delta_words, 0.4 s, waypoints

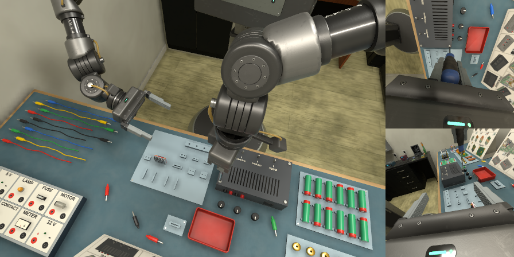R -114 555 371, 89 26 -39, -40 0 -92, 110. L 70 493 213, 0 100 0, -51 0 -86, 29. Base. Camera 719, -1 85 53, 100 2 0

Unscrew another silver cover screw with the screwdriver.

R right 0 L right 1 away 1 cw 48 close 29 B500500500
